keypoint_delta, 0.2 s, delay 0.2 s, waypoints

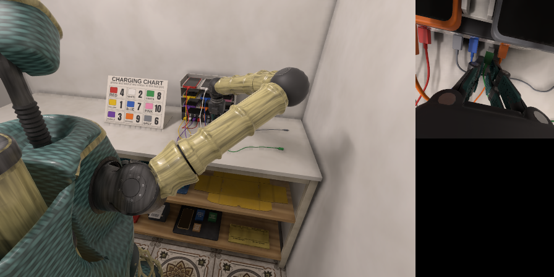R 67 597 1098, 5 99 15, 96 0 -28, 15. Base. Camera 1392, 1 54 84, 100 -3 0

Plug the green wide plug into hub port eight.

R499500505510499498491499503 B500500500
